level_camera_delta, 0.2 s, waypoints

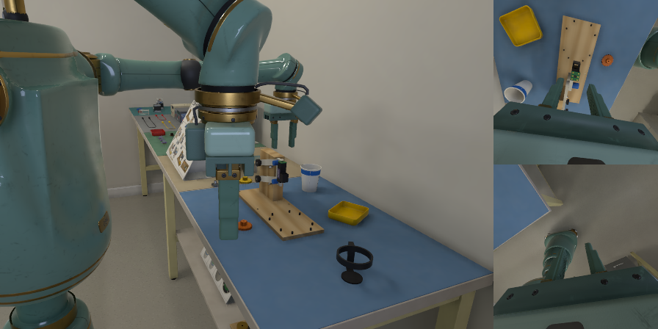R -19 186 373, 0 100 0, 9 0 -100, 36. L 112 249 1000, 0 100 0, -94 0 -35, 45. Base. Camera 486, 1 30 95, 100 -2 0

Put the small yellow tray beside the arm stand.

R500500500 L501500500 B506505494
